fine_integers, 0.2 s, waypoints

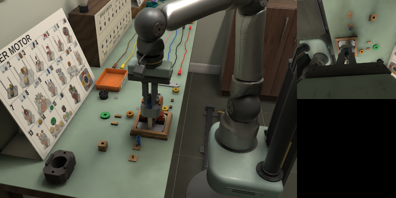R 340 235 127, 0 0 -100, 100 0 0, 11. Camera 210 873 597, 17 -80 -58, -98 -20 0
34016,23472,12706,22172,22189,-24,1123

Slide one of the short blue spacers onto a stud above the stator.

34051,23454,12685,22200,22165,50,1824
